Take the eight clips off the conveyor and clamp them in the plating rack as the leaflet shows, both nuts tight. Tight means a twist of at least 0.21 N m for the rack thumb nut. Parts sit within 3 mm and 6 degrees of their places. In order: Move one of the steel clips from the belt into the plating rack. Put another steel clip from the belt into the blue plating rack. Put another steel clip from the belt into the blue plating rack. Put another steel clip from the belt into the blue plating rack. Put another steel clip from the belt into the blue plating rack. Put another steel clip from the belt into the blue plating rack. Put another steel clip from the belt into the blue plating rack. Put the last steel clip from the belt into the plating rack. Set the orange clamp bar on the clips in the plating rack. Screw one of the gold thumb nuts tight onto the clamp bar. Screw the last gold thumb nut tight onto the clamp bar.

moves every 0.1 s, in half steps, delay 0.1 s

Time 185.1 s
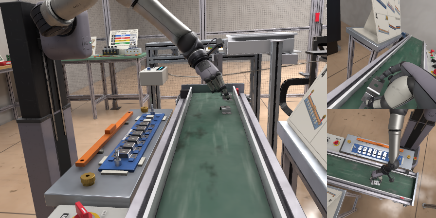C515 R542544452548588499499500400031t513510605i512570605m505538553r491536547e461461473

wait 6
R499498502500498500500
hold
R499498502500498500500
R499496502500498500500
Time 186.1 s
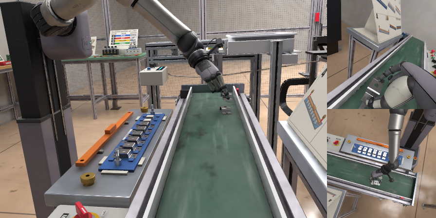C515 R542544452548588500500500400031t513510605i512570605m505538553r491536547e461461473

hold
hold
hold
R498498501500502500500
hold
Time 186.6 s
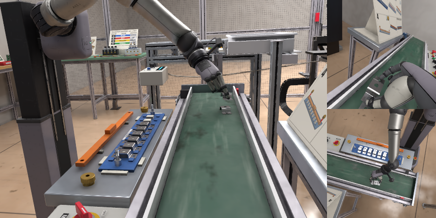C515 R542544452548588501501500400031t513510605i512570605m505538553r491536547e461461472

hold
hold
R497498503500502500500
hold
hold
